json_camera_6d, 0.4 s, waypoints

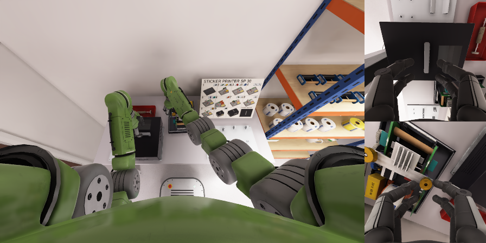R -68 -67 860, 0 50 87, -85 46 -26, 32, tips 18 -24 147, 18 24 147, -18 23 147, -18 -24 146. L -252 46 700, 0 50 87, 0 -87 50, 46, tips 18 31 147, 18 -31 147, -18 -31 146, -18 31 147. Base. Head 0 60. Camera 827, 0 -50 -87
{"right": {"position": [-0.068, -0.067, 0.860], "rotation": [0.535, 0.733, -0.421, -0.845, 0.465, -0.264], "gripper": 0.032, "thumb": [0.018, -0.024, 0.147], "index": [0.018, 0.024, 0.147], "middle": [-0.018, 0.023, 0.147], "ring": [-0.018, -0.024, 0.146]}, "left": {"position": [-0.252, 0.046, 0.700], "rotation": [-1.000, 0.002, -0.002, -0.003, -0.868, 0.496], "gripper": 0.046, "thumb": [0.018, 0.031, 0.147], "index": [0.018, -0.031, 0.147], "middle": [-0.018, -0.031, 0.146], "ring": [-0.018, 0.031, 0.147]}, "base": [0.000, 0.000, 0.000], "head": [0.002, 1.048]}

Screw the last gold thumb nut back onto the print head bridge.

{"right": {"position": [-0.074, -0.061, 0.857], "rotation": [0.856, 0.447, -0.258, -0.516, 0.745, -0.423], "gripper": 0.032, "thumb": [0.018, -0.024, 0.147], "index": [0.018, 0.024, 0.147], "middle": [-0.018, 0.023, 0.147], "ring": [-0.018, -0.023, 0.147]}, "left": {"position": [-0.252, 0.046, 0.700], "rotation": [-1.000, 0.002, -0.003, -0.003, -0.869, 0.495], "gripper": 0.046, "thumb": [0.018, 0.030, 0.147], "index": [0.018, -0.031, 0.146], "middle": [-0.018, -0.032, 0.146], "ring": [-0.018, 0.032, 0.147]}, "base": [0.000, 0.000, 0.000], "head": [0.001, 1.048]}
